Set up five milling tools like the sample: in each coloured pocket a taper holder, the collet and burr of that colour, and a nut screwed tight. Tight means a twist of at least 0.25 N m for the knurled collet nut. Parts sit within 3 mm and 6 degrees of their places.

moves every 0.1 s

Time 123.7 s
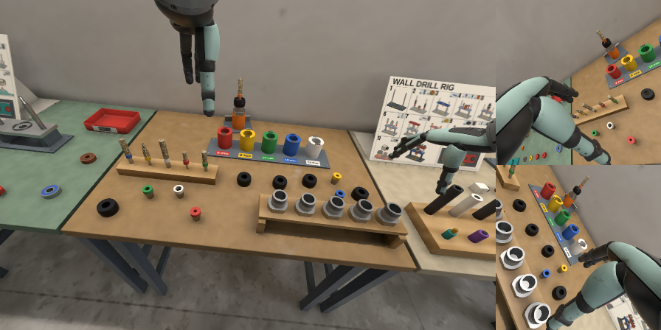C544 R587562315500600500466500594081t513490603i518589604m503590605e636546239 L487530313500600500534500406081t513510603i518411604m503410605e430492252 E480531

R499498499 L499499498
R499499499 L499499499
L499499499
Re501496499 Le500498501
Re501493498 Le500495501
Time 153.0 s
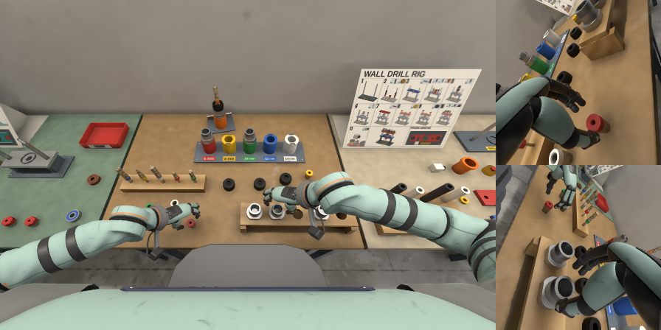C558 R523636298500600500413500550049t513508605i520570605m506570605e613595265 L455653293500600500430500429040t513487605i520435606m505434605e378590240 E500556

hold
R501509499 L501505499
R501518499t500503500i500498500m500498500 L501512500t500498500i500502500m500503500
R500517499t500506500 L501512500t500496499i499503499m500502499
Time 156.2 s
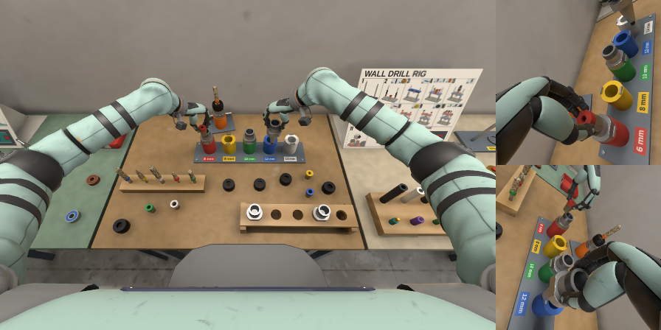C558 R522621363500600499413500549027t512519604i519558606m504559605e592580296 L461627367500600499435500424018t513477604i521447605m505446605e400579290 E500556

R500512535 L501499519
R500522518 L500499507
R501530505 L500498500501499500500
R501526500501500500500
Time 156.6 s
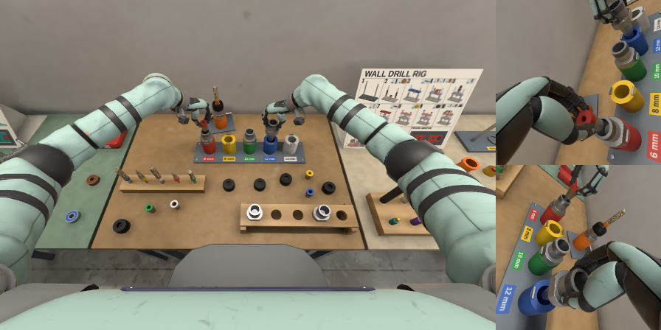C558 R522633371499600499413500549027t512519604i519558606m504559605e583583299 L462627371500600500436500423018t513477604i521447605m505446605e404579293 E500556

R501516499
R501507498 L500499498
R500500498
hold
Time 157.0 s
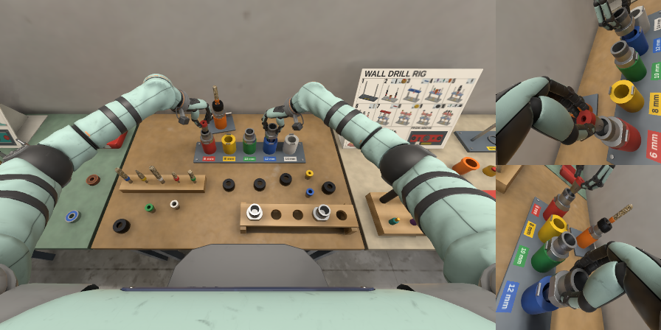C558 R522636371500600500413500549027t512519604i519558606m504559605e581585299 L461627371500600500436500423018t513477604i521447605m505446605e404579293 E500556

Rt502531488i499483494m501484493
hold
hold
hold
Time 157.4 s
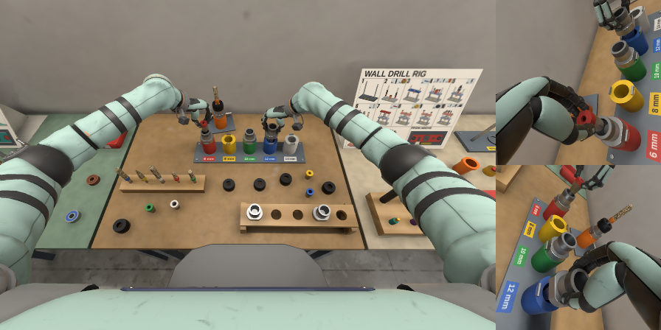C558 R522636371500600500413500549026t511519604i521557605m506559605e581585299 L461627371500600500436500423018t513477604i521447605m505446605e404579293 E500556

L500498498
hold
hold
R500496497501507499500 L500499497501500500500
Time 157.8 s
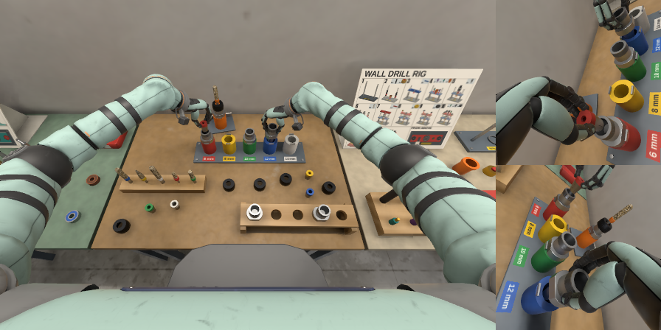C558 R522636371500600500414500551026t510519604i521557605m506559605e581585299 L461628371500600500436500423018t513477604i521447605m505446605e404579293 E500556

R500497495502513498500t505531488i497485495 L499501497502500500500
R499498496501509499500 L500505497
R500499498501503500500 L500510498
R500504498 L500511499
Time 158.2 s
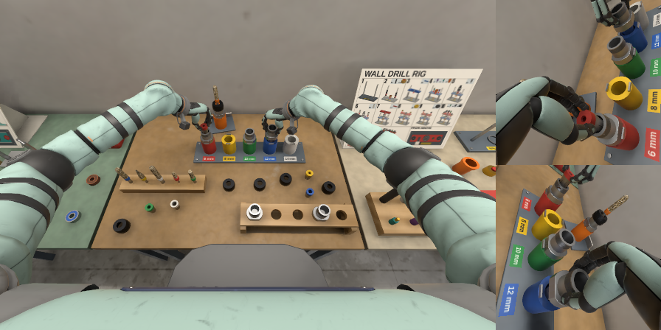C558 R522638370501600502420500560026t511519604i520557605m506559605e583586298 L461631371500600502436501423018t513477604i521447605m505446605e404581292 E500556

R500508498t506531488 L500510499
R500508499 L501508498
R500506499 L500505498
L500501498
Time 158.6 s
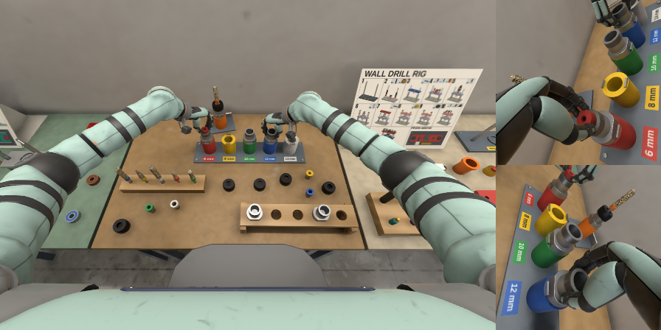C558 R522642370501600502420500560027t512519605i520557605m506559605e582588297 L461635370500600502436501423018t513477604i521447605m505446605e405583292 E500556

L500499498
R500497498
hold
R500499498t503524492i498488496m499488495 Lt501488497i498506498m500506498
R500499498500499500500t501509498i499496499m500496499 L501498498500499500500t500496499i499502499m500502499
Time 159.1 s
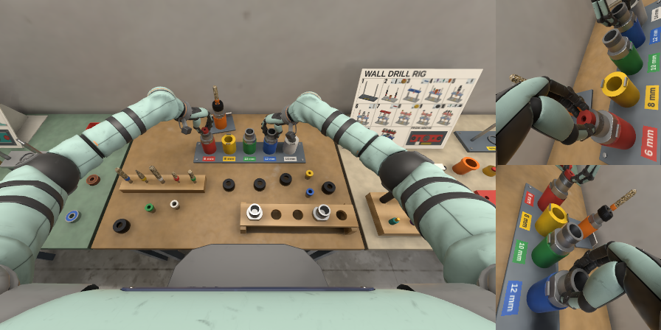C558 R522642370501600502420500560027t512519604i520557605m506559605e581588297 L461635371500600502436502423018t513477604i520447605m505446605e405583292 E500556

Rt500499500i500501500m500501500 L501498499500498500500t500501500i500499500m500499500
R501498499500499500500t500499500i500501500m500501500 L500498499t500501500i501499500m500499500
Rt500498500i500502500m500502500 Lt500502500i500498500m500498500
Rt500498500i500502500m500502500 L500497498t500502500i500498500m500498500
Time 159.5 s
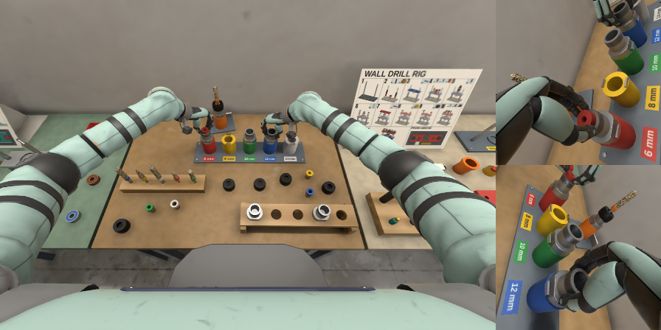C558 R522642371501600502419500559032t512516605i520560605m506561605e581588297 L461635371500600502437501422023t513479604i521445605m505443606e405583292 E500556

R500497498t500495500i500505500m500505500 L500496498t500505500i500493500m500494500
R500491498500501500500t501491500i500510500m500510500 L500491499500501500500t500508500i500490500m500492500
R501484497t501493500i500508500m500507500 L499486497t500506500
R504477491 L495485490i499496500
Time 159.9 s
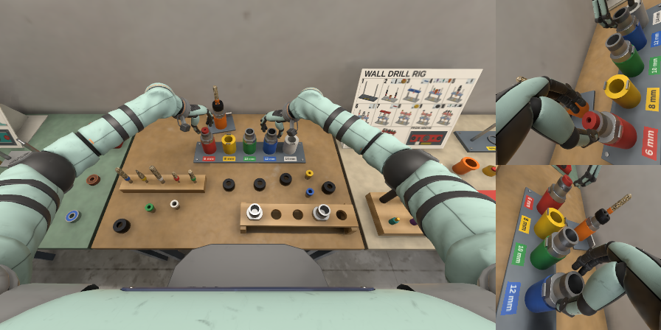C558 R523638370501600502419500559048t513509605i520569605m506569606e583587297 L461632370500600502437502423038t513486604i521435605m505436606e404582292 E500556

R508473482t500499500 L489487482
R514480469500498500500 L481491471500498500500
R519490458499496500500t500501500 L475496461500497500500
R523496450499496500500 L471499454499497500500
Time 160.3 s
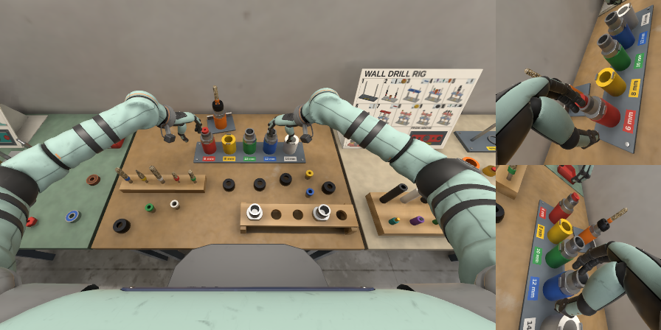C558 R529631355502600502418500557048t513508605i520569605m506570606e597585291 L451629356500600502439502421039t513486604i520435605m505435606e392580283 E500556

R525499447499496501500 L468499451499496500500
R525500446498495501500 L468499450499496500500e467491456
R525499445498495500500 L468500450499497500500
R525499445499495500500 L467500451498497500500
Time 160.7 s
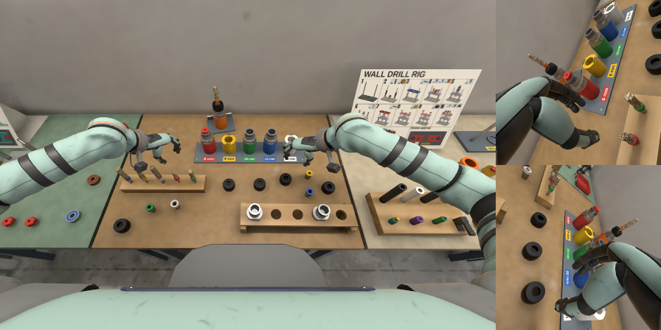C558 R539631335501600502414500552048t513509605i520569605m506570606e614584276 L439629337500600502443502418039t513486604i520435605m505435606e377576264 E500556

R525500446499495501500 L467501451498496500500
R526500446498496501500 L468507451499496500500
R525500446498496500500 L469515452499496500500
R522504451498496500500 L473526458499497500500
